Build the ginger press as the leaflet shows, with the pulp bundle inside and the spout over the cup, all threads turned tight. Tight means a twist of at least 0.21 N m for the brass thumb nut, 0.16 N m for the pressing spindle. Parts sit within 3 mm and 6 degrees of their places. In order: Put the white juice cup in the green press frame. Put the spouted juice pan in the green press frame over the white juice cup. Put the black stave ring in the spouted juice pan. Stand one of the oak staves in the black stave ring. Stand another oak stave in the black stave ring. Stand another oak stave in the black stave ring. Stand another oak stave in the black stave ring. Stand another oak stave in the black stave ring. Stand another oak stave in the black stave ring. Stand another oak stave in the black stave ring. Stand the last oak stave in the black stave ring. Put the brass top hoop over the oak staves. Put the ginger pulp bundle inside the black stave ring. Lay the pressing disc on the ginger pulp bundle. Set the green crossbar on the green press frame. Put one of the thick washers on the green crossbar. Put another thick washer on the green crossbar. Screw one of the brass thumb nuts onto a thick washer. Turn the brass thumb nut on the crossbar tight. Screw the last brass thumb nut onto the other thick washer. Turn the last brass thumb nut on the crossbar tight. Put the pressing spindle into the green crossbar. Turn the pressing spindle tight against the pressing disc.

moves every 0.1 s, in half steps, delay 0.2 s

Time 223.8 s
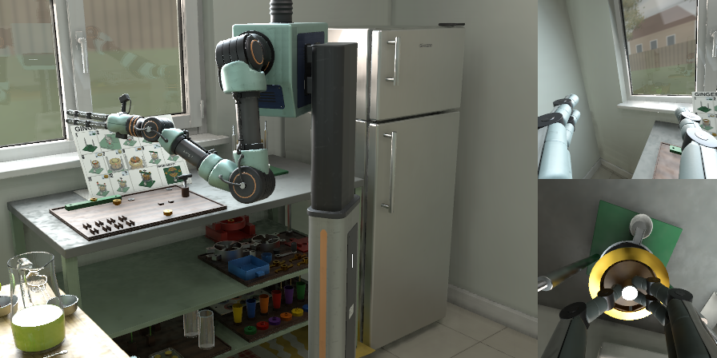C515 R477622889499600500447499415011t500486645i512514646m488513646e521561822 L369567685409492541539518590126t500575645i512426647m488426647e488601626

hold
hold
R503496497
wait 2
Rt500518491i500485494m500485493
Rt500508497i500494498m500493498
Rt500499500i500501500m500501500
Rt500498500i500502500m500502500
Rt500497500i500503500m500503500
Rt500497500i500503500m500504500
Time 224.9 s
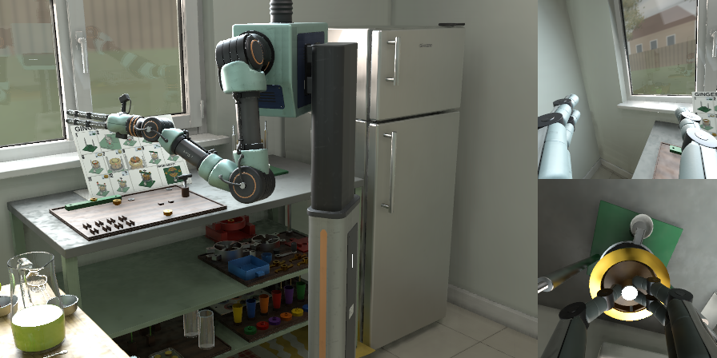C515 R478622889499600500447499415012t500485645i512515646m488514647e522561822 L369567685409492541539518590126t500575645i512426647m488426647e488601626

Ri500503500
Ri500502500m500503500
Rt500498500i500502500
R503478497t500493500i500506500m500506500
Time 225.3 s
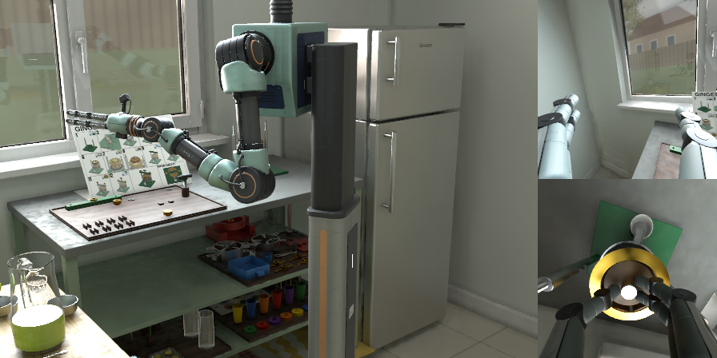C515 R478622889499600500447499415020t500481645i512518647m488518647e522561822 L370567685409491541539518590126t500575645i512426647m488426647e488601626

R501454496
R498434493500494500500
R490424487500486500500
R481416479497476500500
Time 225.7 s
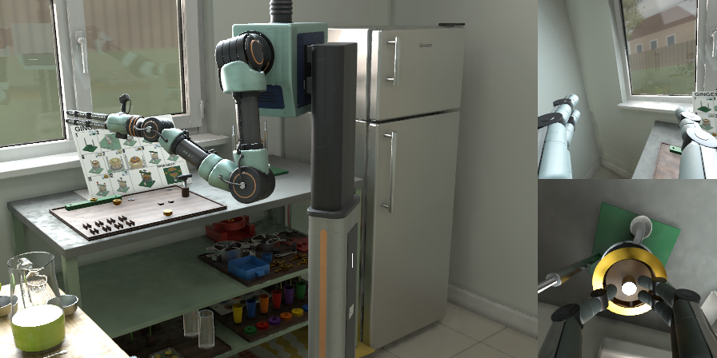C515 R477618889499600500447499415030t500476645i512523647m488523647e523560822 L369567685409492541539518590126t500575645i512426647m488426647e488601626

R473410470497468500500
R473418470497468500500
R478436473497474500500
R489462483497484500500
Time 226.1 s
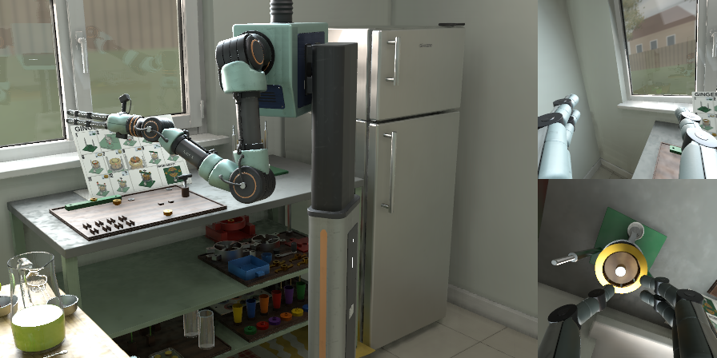C515 R474602885499600499461498408034t500474645i512525647m488525647e524556824 L370567685409491541539518590126t500575645i512426647m488426647e488601626

hold
hold
R501498498
hold
